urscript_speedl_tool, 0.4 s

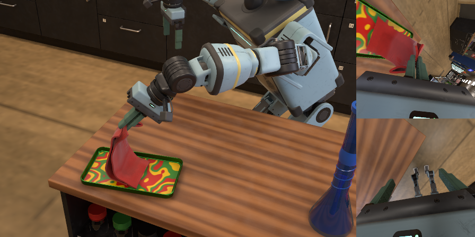R -14 686 1473, 0 100 0, -35 0 94, 110. L -134 708 977, -69 73 -4, -72 -69 -10, 5. Camera 891, 1 57 82, 100 -1 0

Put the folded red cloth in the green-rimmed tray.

speedl(in_tool([0.000, 0.000, 0.000, 0.00, 0.00, 0.00]), a=5) # right
rq_move(0) # right
speedl(in_tool([0.004, -0.060, 0.112, -0.07, -0.12, 0.27]), a=5) # left
rq_move(255) # left
